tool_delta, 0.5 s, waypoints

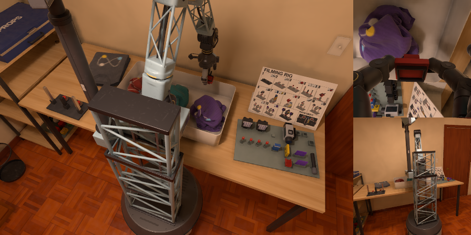R 178 921 1008, 9 100 0, 28 -2 96, 49, tips 0 -38 175, 30 95 176, 0 34 177, -30 94 176. Base. Camera 1181, 0 79 61, 100 0 0

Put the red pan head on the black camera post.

R709523483500495503485t500520495i500500500m500471491r500501500 B500500500
